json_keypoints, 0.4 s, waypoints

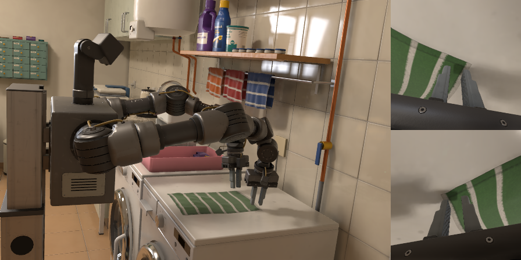R 666 -87 883, 3 19 -98, -98 22 2, 20. L 672 97 882, 3 -19 -98, 97 25 -2, 19. Base. Camera -50 -1242 1375, 36 92 -18, 93 -35 8
{"right": {"points": [663.1, -109.7, 1000.9, 685.7, -90.9, 882.8, 646.6, -82.2, 883.5]}, "left": {"points": [668.6, 119.9, 1000.0, 690.8, 101.7, 881.8, 652.6, 91.9, 882.7]}, "base": [0.0, 0.0, 0.000]}

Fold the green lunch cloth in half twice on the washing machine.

{"right": {"points": [660.9, -96.3, 1005.5, 686.5, -95.6, 885.7, 643.5, -72.2, 886.7]}, "left": {"points": [666.8, 105.5, 1003.8, 692.3, 105.4, 884.0, 649.8, 80.3, 885.2]}}
